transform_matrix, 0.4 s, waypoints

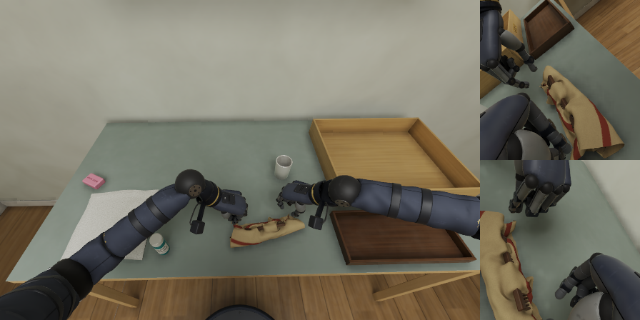R 444 -155 71, 0 0 -100, 63 78 0, 14, tips 15 26 125, 15 68 125, 6 43 74, -10 40 66, -21 39 59. L 411 17 61, 0 0 -100, -8 100 0, 0, tips 8 -45 123, 18 -46 124, 6 -43 74, -9 -40 66, -21 -39 59. Base. Head 0 49. Camera 128 0 674, 66 0 -75, 0 -100 0
right matrix: -0.780 0.625 -0.002 0.444 0.625 0.780 0.001 -0.155 0.002 0.000 -1.000 0.071; gripper: 0.014; thumb: 0.015 0.026 0.125; index: 0.015 0.068 0.125; middle: 0.006 0.043 0.074; ring: -0.010 0.040 0.066; little: -0.021 0.039 0.059
left matrix: -0.997 -0.078 0.001 0.411 -0.078 0.997 0.002 0.017 -0.001 0.002 -1.000 0.061; gripper: 0.000; thumb: 0.008 -0.045 0.123; index: 0.018 -0.046 0.124; middle: 0.006 -0.043 0.074; ring: -0.009 -0.040 0.066; little: -0.021 -0.039 0.059
base: 0.000 0.000 0.000
head: -0.001 0.850

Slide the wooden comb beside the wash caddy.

right matrix: -0.587 0.810 -0.002 0.433 0.810 0.587 0.002 -0.144 0.003 -0.001 -1.000 0.076; thumb: 0.015 0.027 0.125; little: -0.021 0.039 0.058
left matrix: -0.998 -0.060 0.001 0.390 -0.060 0.998 0.002 0.015 -0.001 0.002 -1.000 0.061; thumb: 0.015 -0.043 0.124; index: 0.016 -0.051 0.125
base: 0.000 0.000 0.001
